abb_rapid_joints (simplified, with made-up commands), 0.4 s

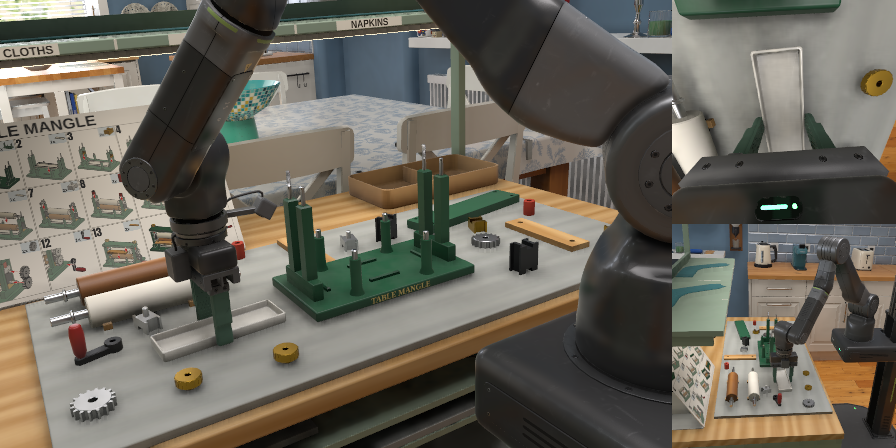R joints -40 55 86 0 39 -52, 492 283 807, 0 0 -100, -100 -4 0, 58. Torso joints 476. Base. Camera -240 480 1184, 84 -44 -32, -49 -87 -7
MoveAbsJ [-40.4,55.1,86.0,0.0,38.8,-52.1], v10, fine, tool0;
g_MoveTo 58.0;
Set_torso [476.1];
Set_base [0.0,0.0,0.0];

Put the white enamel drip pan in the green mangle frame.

MoveAbsJ [-40.3,54.6,86.0,0.0,39.5,-52.2], v10, fine, tool0;
g_MoveTo 51.8;
Set_base [0.1,-0.2,0.0];
